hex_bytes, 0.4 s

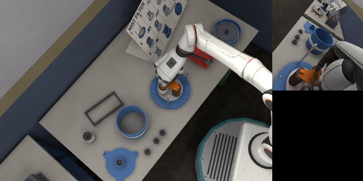R 43 1313 477, -1 100 0, -78 -1 -63, 16, tips 21 40 177, 22 93 178, 9 62 105, -14 57 94, -31 55 84. Camera 2308, -9 95 31, 100 9 0

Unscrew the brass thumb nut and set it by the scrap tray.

7FB7F88027FD7F0BA1E1E800800800800800800800800800800800800800800800
